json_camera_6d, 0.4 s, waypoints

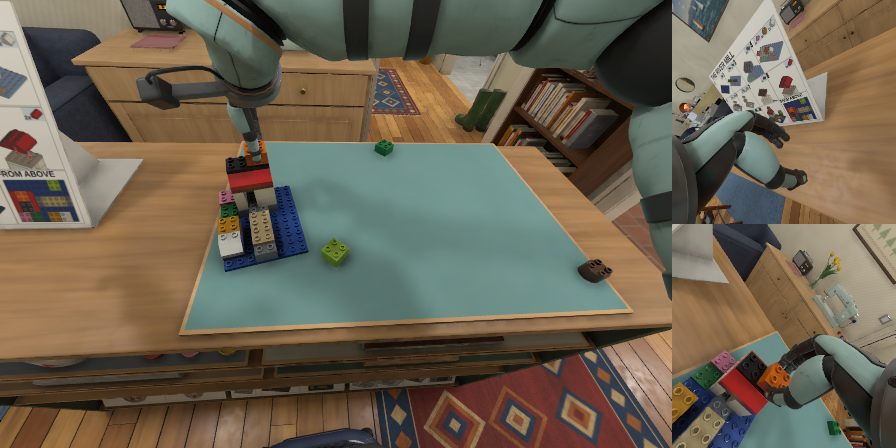R -123 -115 367, -4 63 78, -33 -74 58, 27, tips 13 20 104, 18 59 105, 4 59 105. L -365 6 221, -5 63 77, 74 54 -40, 44, tips 12 -11 104, 18 -67 105, 3 -67 105. Base. Head -9 32. Camera 344, 5 -63 -77
{"right": {"position": [-0.123, -0.115, 0.367], "rotation": [-0.943, 0.231, -0.240, -0.330, -0.742, 0.583], "gripper": 0.027, "thumb": [0.013, 0.020, 0.104], "index": [0.018, 0.059, 0.105], "middle": [0.004, 0.059, 0.105]}, "left": {"position": [-0.365, 0.006, 0.221], "rotation": [0.671, -0.552, 0.495, 0.740, 0.541, -0.400], "gripper": 0.044, "thumb": [0.012, -0.011, 0.104], "index": [0.018, -0.067, 0.105], "middle": [0.003, -0.067, 0.105]}, "base": [0.000, 0.000, 0.000], "head": [-0.149, 0.551]}

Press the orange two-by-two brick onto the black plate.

{"right": {"position": [-0.123, -0.113, 0.370], "rotation": [-0.942, 0.233, -0.241, -0.332, -0.744, 0.579], "gripper": 0.012, "thumb": [0.014, 0.032, 0.102], "index": [0.018, 0.050, 0.103], "middle": [0.003, 0.054, 0.104]}, "left": {"position": [-0.365, 0.006, 0.221], "rotation": [0.671, -0.552, 0.495, 0.740, 0.542, -0.399], "gripper": 0.044, "thumb": [0.012, -0.011, 0.104], "index": [0.018, -0.068, 0.105], "middle": [0.003, -0.067, 0.105]}, "base": [0.000, 0.000, 0.000], "head": [-0.149, 0.551]}
